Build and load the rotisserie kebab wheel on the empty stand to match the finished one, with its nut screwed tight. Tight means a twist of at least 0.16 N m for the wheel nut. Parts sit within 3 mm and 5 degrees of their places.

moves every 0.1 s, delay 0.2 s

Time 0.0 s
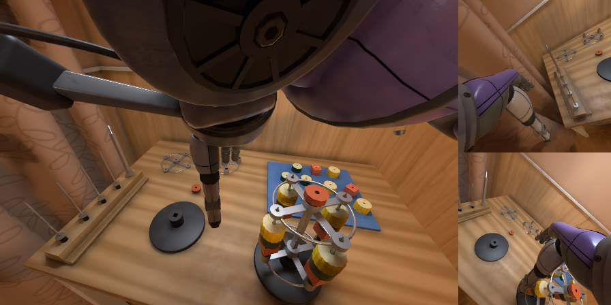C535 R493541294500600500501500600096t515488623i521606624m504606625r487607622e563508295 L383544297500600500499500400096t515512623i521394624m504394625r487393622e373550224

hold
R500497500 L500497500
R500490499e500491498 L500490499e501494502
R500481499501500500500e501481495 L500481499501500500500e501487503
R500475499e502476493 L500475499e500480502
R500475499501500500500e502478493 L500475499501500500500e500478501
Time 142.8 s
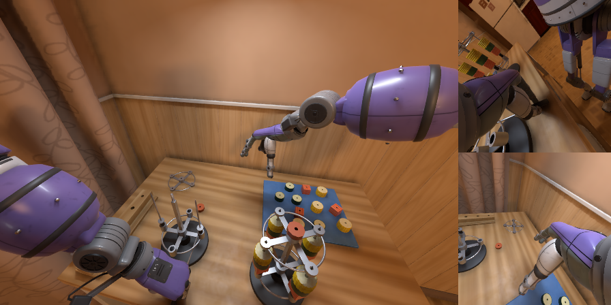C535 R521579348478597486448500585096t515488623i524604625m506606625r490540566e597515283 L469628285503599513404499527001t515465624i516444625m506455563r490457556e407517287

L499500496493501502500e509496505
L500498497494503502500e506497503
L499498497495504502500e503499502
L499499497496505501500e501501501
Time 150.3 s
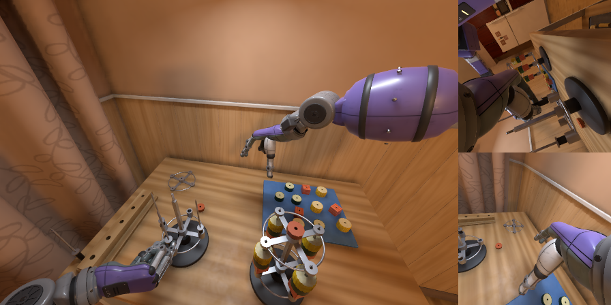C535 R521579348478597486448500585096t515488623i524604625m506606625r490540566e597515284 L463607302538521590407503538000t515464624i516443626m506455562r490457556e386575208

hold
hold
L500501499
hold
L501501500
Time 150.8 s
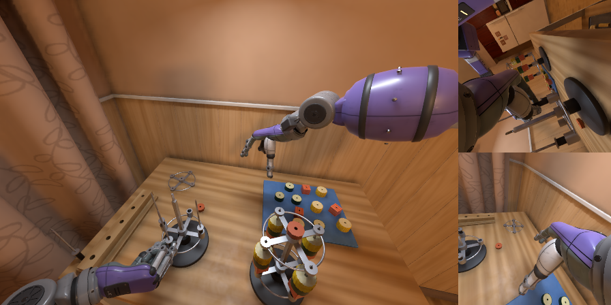C535 R521579348478597486448500585096t515488623i524604625m506606625r490540566e597515284 L463607302538521590407503538000t515464624i516443626m506455562r490457556e387575208

L501502501
L500503501
L500503500
L500503500
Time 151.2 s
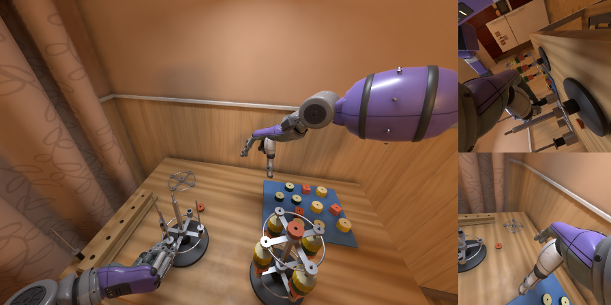C535 R521579348478597486448500585096t515488623i524604625m506606625r490540566e597515284 L463608302537521590407503538000t515464624i516443626m506455562r490457556e387576208

L500504500
L500504500
L500504500
L500505500
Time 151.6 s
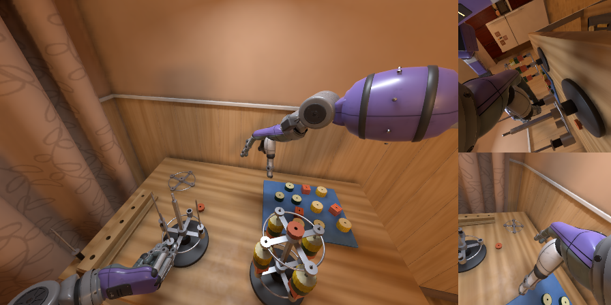C535 R521579348478597486448500585096t515488623i524604625m506606625r490540566e597515284 L463610302537521590407503538000t515464624i516443626m506455562r490457556e388577208

L500505500
L500504500
L500503500
L499502500
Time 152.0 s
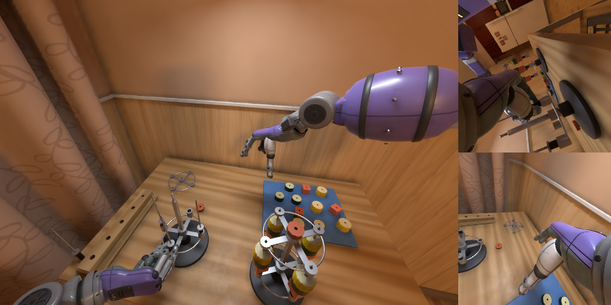C535 R521579348478597486448500585096t515488623i524604625m506606625r490540566e597515284 L463612302538521590407503538000t515464624i516443626m506455562r490457556e389578207

L500502500
hold
L500501500
hold
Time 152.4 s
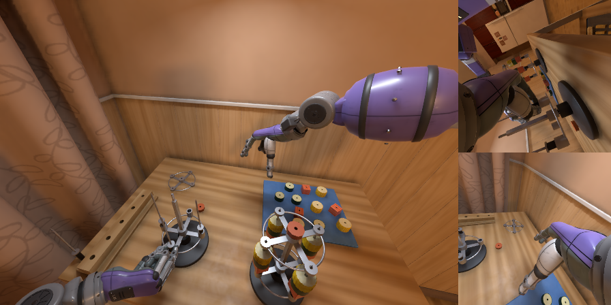C535 R521579348478597486448500585096t515488623i524604625m506606625r490540566e597515284 L463613302538521590407503538000t515464624i516443626m506455562r490457556e389579207

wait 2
Lt500493498i501507498
Lt500501500i500501500
Li500499500
Lt500502500i500499500
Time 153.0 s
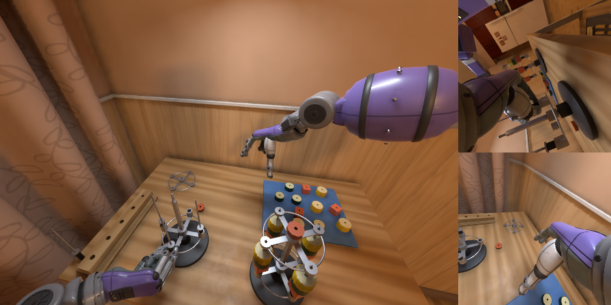C535 R521579348478597486448500585096t515488623i524604625m506606625r490540566e597515284 L463613302537521590407503538001t515464624i516442626m506455562r490457556e389579207

Li500498500
Lt500502500i499497500
Lt500508500i499491499m500501504r500501504
Lt500514500i499486499r500501505
Lt501515500i500485499m500501508r500501506
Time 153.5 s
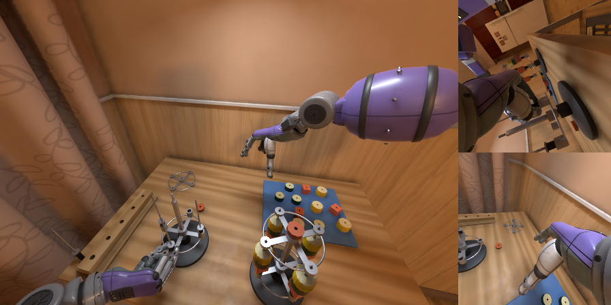C535 R521579348478597486448500585096t515488623i524604625m506606625r490540566e597515284 L463613302537521590407503538006t515468624i515439626m506455563r490457556e389579207

Li500490500m500500505r500501505
Lt500504500m500500506r500501505
Lm500500504
hold
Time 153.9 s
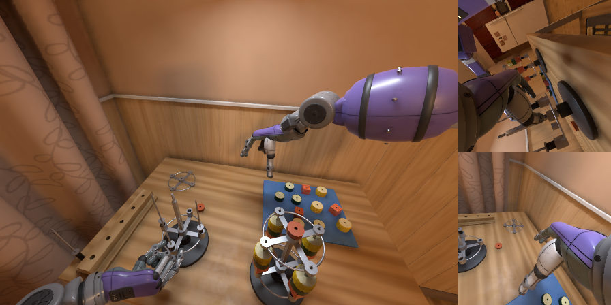C535 R521579348478597486448500585096t515488623i524604625m506606625r490540566e597515284 L463613302537521590407503538028t515483624i515423625m506456570r490459563e389579207

hold
hold
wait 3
L497499493
L494497486
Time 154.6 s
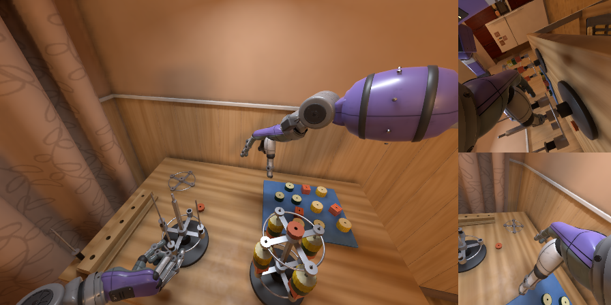C535 R521579348478597486448500585096t515488623i524604625m506606625r490540566e597515284 L463613302537521590407503538029t515483624i515423625m506456574r490460566e389579207

L491492481499500500500
L488487479498499501500
L485485479498497502500
L483484482497496503500
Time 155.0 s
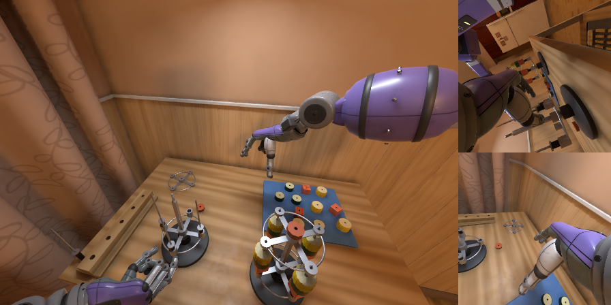C535 R521579348478597486448500585096t515488623i524604625m506606625r490540566e597515284 L459609294537523590407503537029t515483624i515423625m506456574r490460566e388572199

L482484484497496503500
L484486486497496503500
L488489489498497502500
L491491492499498501500
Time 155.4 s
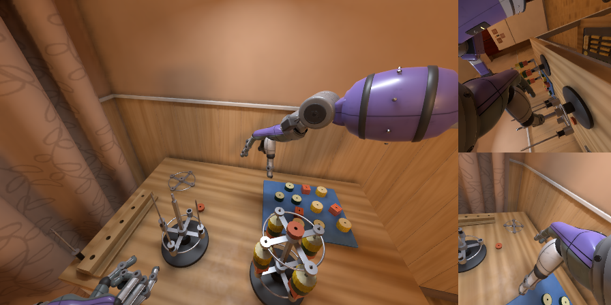C535 R521579348478597486448500585096t515488623i524604625m506606625r490540566e597515284 L452603287530529591405501532029t515483624i515423625m506456574r490460566e387560189

hold
hold
hold
hold
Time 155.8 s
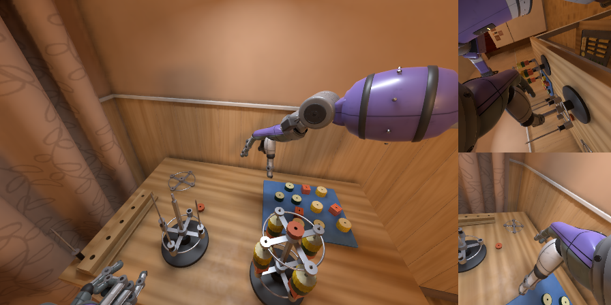C535 R521579348478597486448500585096t515488623i524604625m506606625r490540566e597515284 L449601285529531591405500530029t515483624i515423625m506456574r490460566e388557186

hold
L499499502499499500500
L497498506498496498500
L495496512497493495500
L491493519495489492500
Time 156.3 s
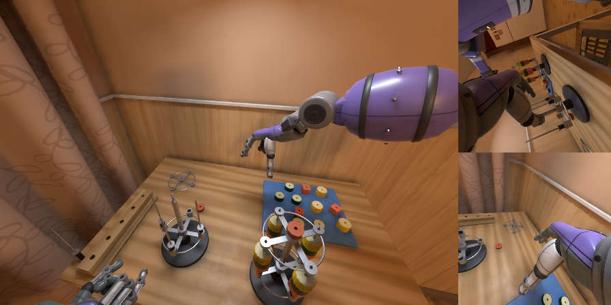C535 R521579348478597486448500585096t515488623i524604625m506606625r490540566e597515284 L449600286527531591404502528029t515483624i515423625m506456574r490460566e388557186

L488491525494485490500
L485489530492482487500
L482488533490479484500
L478487535489477481500
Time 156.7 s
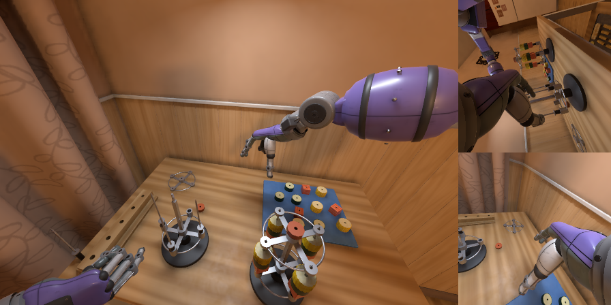C535 R521579348478597486448500585096t515488623i524604625m506606625r490540566e597515284 L443597297512538592402518505029t515483624i515423625m506456574r490460566e386559190

L475487536488474477500
L472488536487472474500
L469489534485470472500
L469491530485469471500
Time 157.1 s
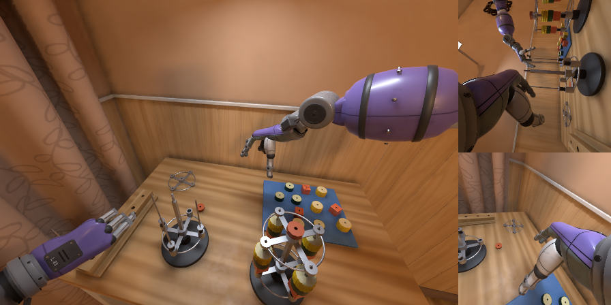C535 R521579348478597486448500585096t515488623i524604625m506606625r490540566e597515284 L432592312494554584419546464029t515483624i515423625m506456574r490460566e383561199

L469493526485468470500e493501523
L469495521485468469500e492496524
L469496516485466469500e492494524
L472498510486466470500e493493524
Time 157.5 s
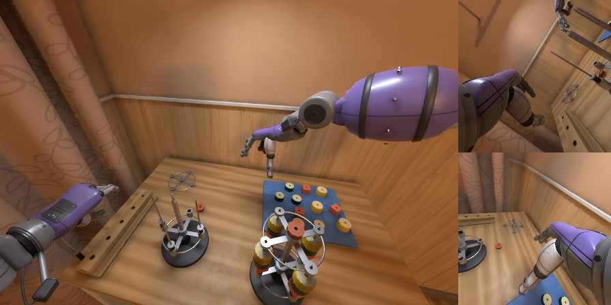C535 R521579348478597486448500585096t515488623i524604625m506606625r490540566e597515284 L418590323489577563472558424029t515483624i515423625m506456574r490460566e379560209

L474498503486465472500e494491523
L476498497486465475500e495490522
L479496492488466479500e495486521
L481498488488467482500
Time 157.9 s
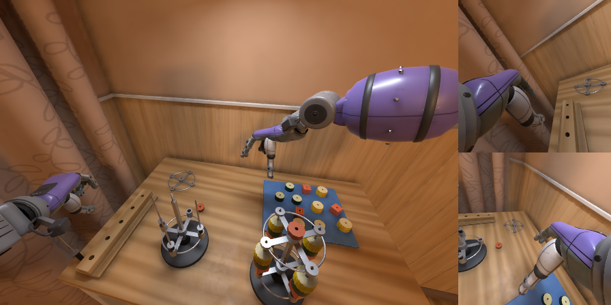C535 R521578348478597487448500585096t515488623i524604625m506606625r490540566e597514283 L407588324499591541537539416029t515483624i515423625m506456574r490460566e377556218

L483495485489468485500
L485492481490470488500
L488492479490473491500
L490491480491476494500
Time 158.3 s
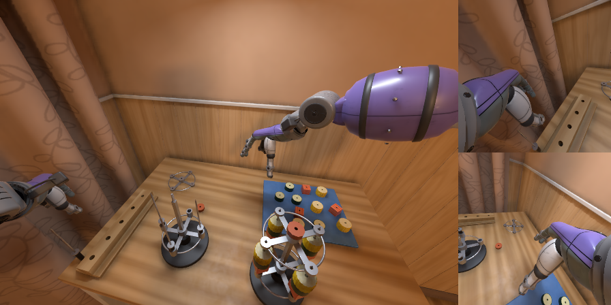C535 R521579348478597486448500585096t515488623i524604625m506606625r490540566e597515284 L399587318505596527579513440029t515483624i515423625m506456574r490460566e375551226

L491491482493479497500
L492491483494482498500
L494492485495486499500
L496494489496490499500
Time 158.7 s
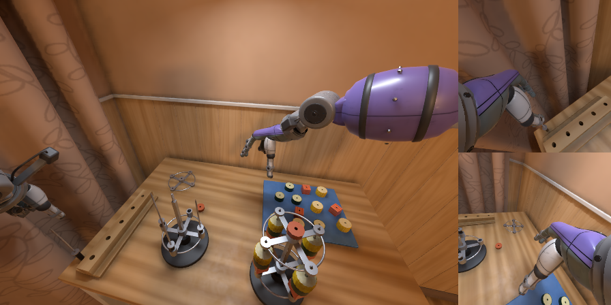C535 R521579348478597486448500585096t515488623i524604625m506606625r490540566e597515284 L395583309505598519594502467029t515483624i515423625m506456574r490460566e374545230

L498496493497494500500
hold
hold
L500503500
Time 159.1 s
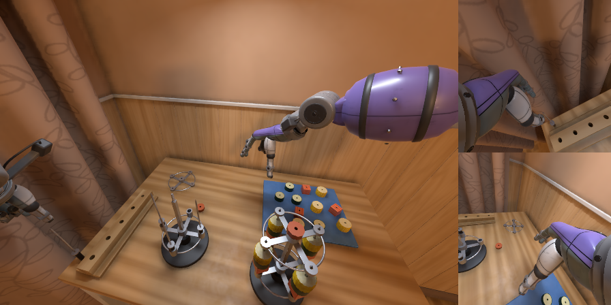C535 R521579348478597486448500585096t515488623i524604625m506606625r490540566e597515284 L394582306503599515597500477029t515483624i515423625m506456574r490460566e374543231

L500507500
L500511500
L499513500
L500517500
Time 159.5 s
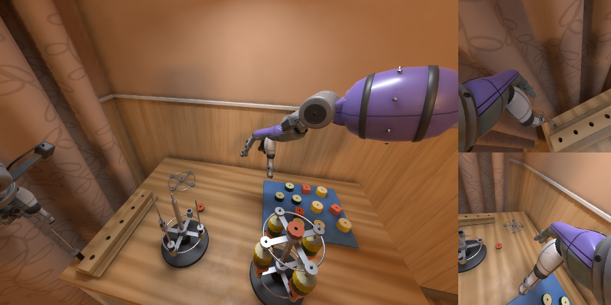C535 R521579348478597486448500585096t515488623i524604625m506606625r490540566e597515284 L394584306503599515597500477029t515483624i515423625m506456574r490460566e374543231

L500520500
L500522500
L500522499
L500520499
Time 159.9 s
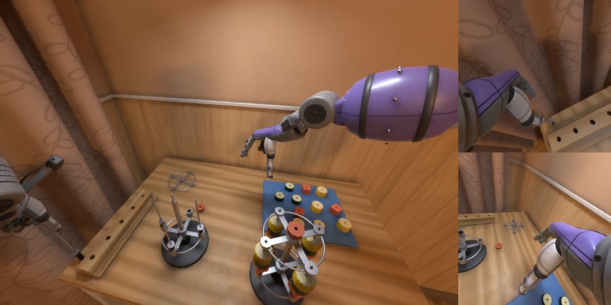C535 R521579348478597486448500585096t515488623i524604625m506606625r490540566e597515284 L394593306503599515597500477029t515483624i515423625m506456574r490460566e374544230

L500519500
L500517500
L500513500
L500510500
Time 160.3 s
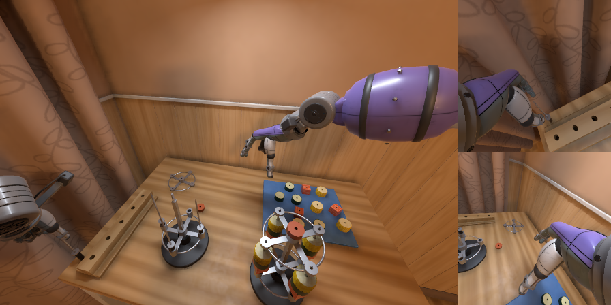C535 R521579348478597486448500585096t515488623i524604625m506606625r490540566e597515284 L394601306503599515597500477029t515483624i515423625m506456574r490460566e374543231

L500507500500499499500
L499504500
hold
hold
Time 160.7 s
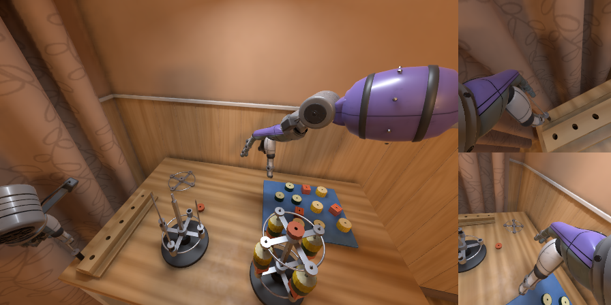C535 R521579348478597486448500585096t515488623i524604625m506606625r490540566e597515284 L394604306504599515597500477029t515483624i515423625m506456574r490460566e374541232

hold
Lt500495500i500505500
hold
Lt500495500i500505500
Lt500496500i500505500
Lt500496500i500505500
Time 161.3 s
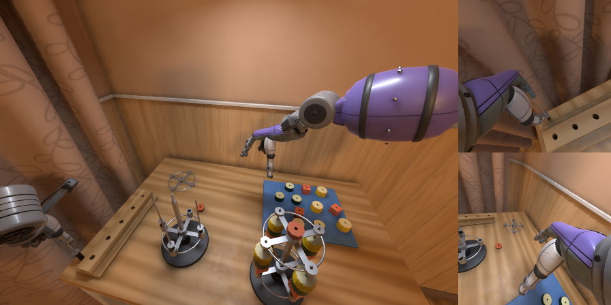C535 R521579348478597486448500585096t515488623i524604625m506606625r490540566e597515284 L394604306504599515597500477023t515479624i515427625m506456574r490460566e374541232

Lt500496500i500505500
Lt500496500i500505500
Lt500496500i500505500
Lt500496500i500505500
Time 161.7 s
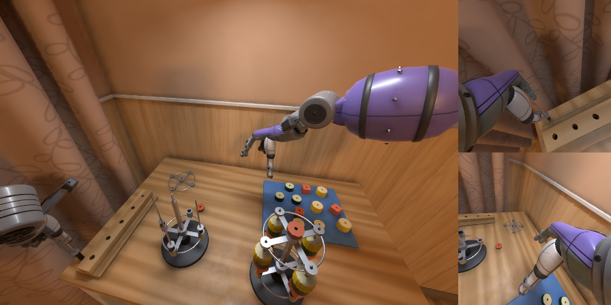C535 R521579348478597486448500585096t515488623i524604625m506606625r490540566e597515284 L394604306504599515597500477015t515475624i515432625m506456574r490460566e374541232

Lt500496500i500505500
Lt500496500i501505500
Lt500496500i501505500
Lt500496500i501505500
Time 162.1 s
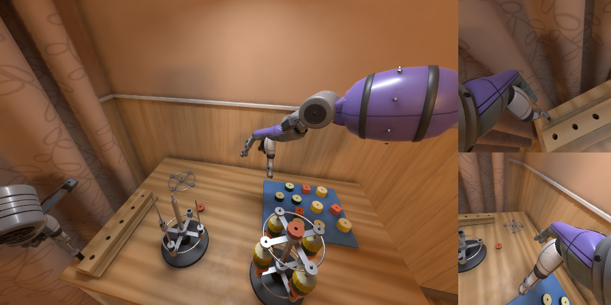C535 R521579348478597486448500585096t515488623i524604625m506606625r490540566e597515284 L394604306504599515597500477007t515470624i515439626m506456574r490460566e374541232

Lt499496500i500505500
Lt499496500i500505500
Lt500495500i501505500
Lt500495500
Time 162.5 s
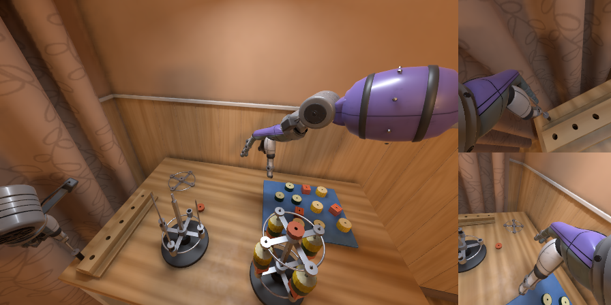C535 R521579348478597486448500585096t515488623i524604625m506606625r490540566e597515284 L394604306504599515597500477000t515465624i516445626m506456574r490460566e374541232

Lt500499499i500503499
Lt501495498i501508497m500500499r500500499
Lt502490496i502512495m500500497r500500497
Lt502486495i502512495
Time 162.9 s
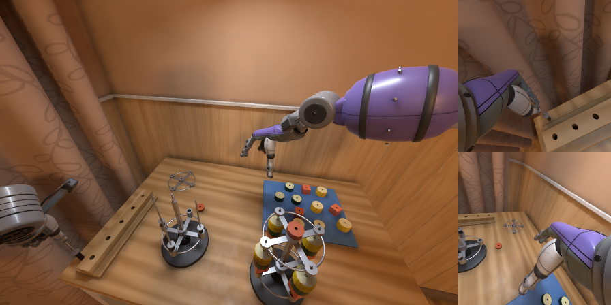C535 R521579348478597486448500585096t515488623i524604625m506606625r490540566e597515284 L394604306504599515597500477000t515463625i517447626m506456574r490460566e374541232

Lm500500497r500500497
Lm500500497r500500497
Lt502488496m500500497
Lm500500497r500500497
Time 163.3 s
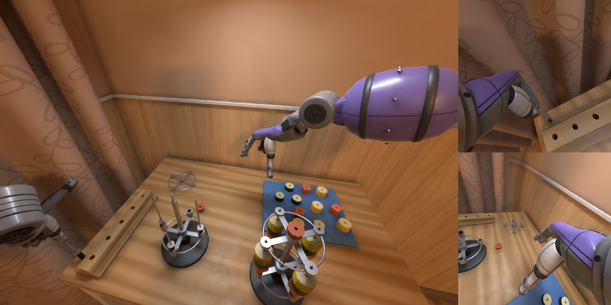C535 R521579348478597486448500585096t515488623i524604625m506606625r490540566e597515284 L394604306504599515597500477000t514462624i517448625m506456570r490460562e374541232

hold
Lm500500497r500499497
L500498500
L500494500m500500497
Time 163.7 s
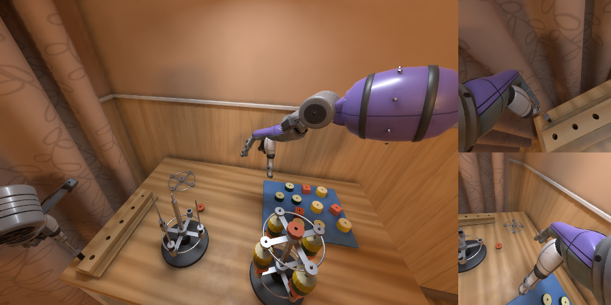C535 R521579348478597486448500585096t515488623i524604625m506606625r490540566e597515284 L394604306504599515597500477000t514462624i517449625m506456567r490459559e374541232

L500490500m500499498r500499499
L500487500
L500483500
L499478500
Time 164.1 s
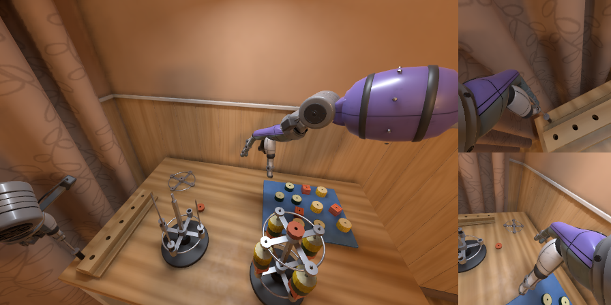C535 R521579348478597486448500585096t515488623i524604625m506606625r490540566e597515284 L394601306504599515597499477000t514462624i517449625m507455564r490458557e374544231

L500474499
L500469500
L502469502500502500500
L506471505500506500500
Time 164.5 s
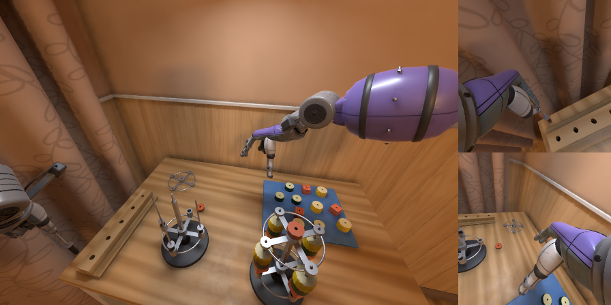C535 R521579348478597486448500585096t515488623i524604625m506606625r490540566e597515284 L394591305504599515597500477000t514462624i517449625m507455563r490458556e374546230

L510476508500509500500
L514484510500511500500
L516491512500512500500
L516496513500513500500
